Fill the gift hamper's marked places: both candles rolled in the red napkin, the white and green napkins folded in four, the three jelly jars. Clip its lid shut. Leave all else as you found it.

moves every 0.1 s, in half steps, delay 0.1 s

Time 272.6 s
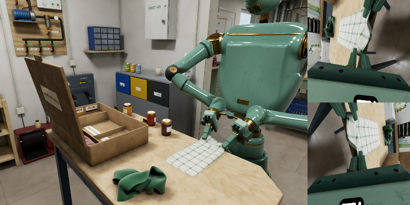C517 R561603457458554427458417462002e530538529 L577604439425555464542582539012e683567426

R495476497507500494500e487474495 L497476497505500495500
R495472497507500494500e485470495 L499470496506500492500
R495468497506500492500e485468497 L497466495508500492500
R495470495506500492500 L497468495506500492500
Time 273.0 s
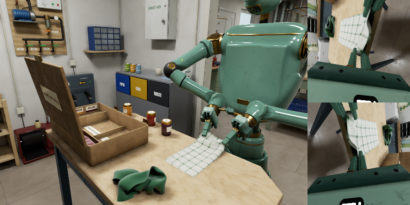C517 R560598456460559430455421459002e527534528 L577599438427559466545579542012e682566424

R495474497507500494500 L497474495506500492500
R497480497505500495500 L499480496
R498484498503500495500 L500484498503500497500e492494490
L500490500502500498500
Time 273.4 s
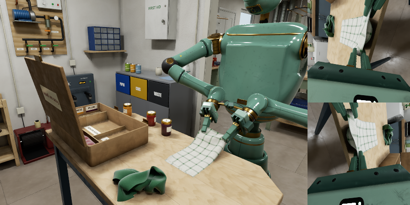C517 R559593455463564433451425455002e525528528 L576593436430564469549575545013e680565422

R500496500
hold
hold
R498490498502502500500 L500490498502500498500
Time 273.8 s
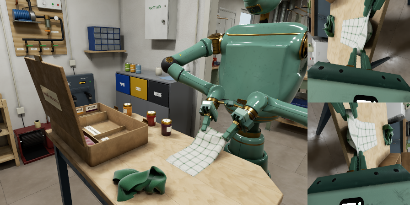C517 R559592455464565433451426455002e524527528 L576592436431565469549574546013e679564421

R493478497503502497500 L497478497503500497500
R490466494505500497500 L492466494505500495500
R488458492507500494500 L490458490505498493500
R488450490509502494500e486448493 L489450488504498491500
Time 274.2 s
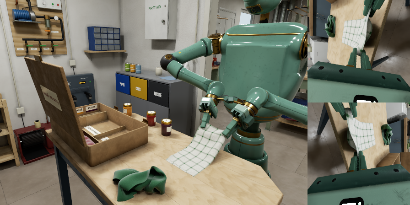C517 R558587454464567435449428453002e523524528 L575587435433568471551571548013e677564421

R486444491510502492500e486440493 L487442489506498490500
R486440491510502492500e489440496 L489438488506498490500
R486438491510502492500e490442500 L489440488506498488500
R488438492509502494500e492442500 L490440490506498488500
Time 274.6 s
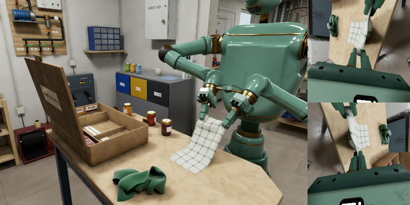C517 R555575452468573440444434449002e520513528 L573575433438574473555566551013e668563420

R490440494511502493500 L492440492506498490500
R491440496511502493500 L494438493506498490500
R493438497510502492500 L497438495506498490500
R496440499508502492500 L497438497506498490500
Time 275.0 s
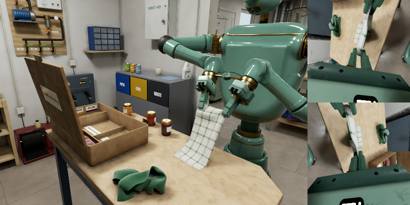C517 R553562451471579446441441445002e518500528 L571563431444579476559559555013e657562420

R498440498508502492500 L499438496506498490500e448454471
R498440500508502492500 L500438498508498490500e456422434
R500438500508500492500 L502440498508500490500e469396415
R498440500508500492500 L502440500508500490500e477384415
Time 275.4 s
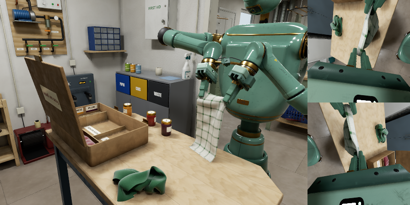C517 R552550450475584451437448442002e518490530 L570550431449584480562552558013e646552414

R498440500508500492500 L502440500508500490500e482382428
R500440502508500492500 L502440502510500490500e486390446
R498438502508500492500 L502438502510500490500
R500438502508500492500 L502438500508500492500
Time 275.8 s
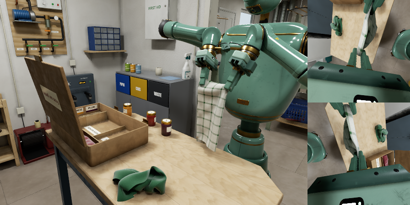C517 R552535450481588457434456439002e520478532 L570535431456588485566543561013e641524398

R500440500508502492500 L502440500508500492500
R500438500508502492500 L502440500508500492500
R500440500506500492500 L502440500508500492500
R500444500506500492500 L500444500506500492500e489442496
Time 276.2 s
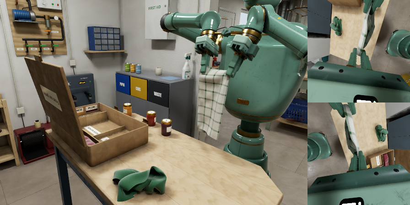C517 R552524450486591461431463437002e522473533 L571524431460591490568537563013e639513396

R498452500507500494500 L500452500506498492500e490452500
R500462500505500495500 L500462500505498495500
R500472500503500497500 L500472500503500495500
R500486502 L502486502
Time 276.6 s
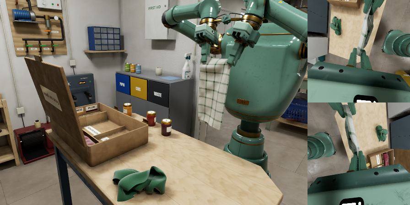C517 R552515450490593465430469436002e524467534 L570515431464593493569531565013e637502395

hold
L500498500
hold
hold
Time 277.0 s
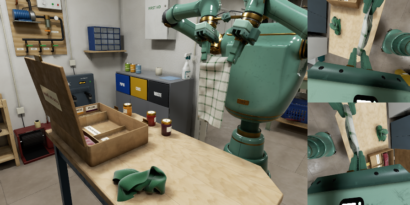C517 R552514450490593465430469436002e524466534 L570514431465594494570530565013e637500395

hold
hold
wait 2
B501498500
B503495500
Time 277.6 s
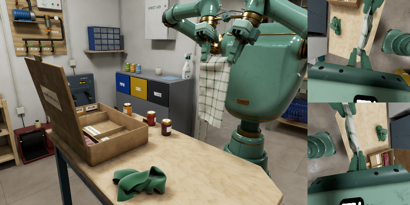C517 R552514450490593465430469436002e524466534 L570514431465594494570530565013e637500395

B507490500
B510486500
B513482500
B515477500
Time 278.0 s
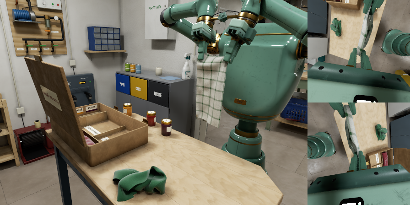C517 R548514451490593465430469436002e520466535 L566514432465593494570531565013e633500396

B518473500
B521470500
B523467500
B524465500
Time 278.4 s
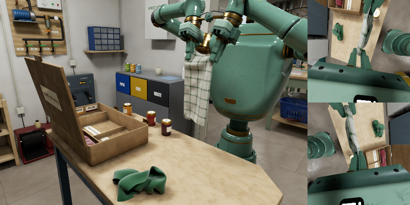C517 R535514454490593465430469436002e507466537 L553514435465593494570531565013e620500399

B525463500
B527461500
B528460500
B528459500
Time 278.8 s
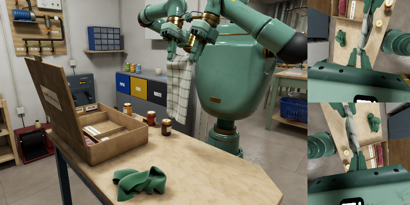C517 R517514458490593465430469436002e489466542 L535514439465593494570531565013e602500403

B528459500
B527460500
B526462500
B525463500
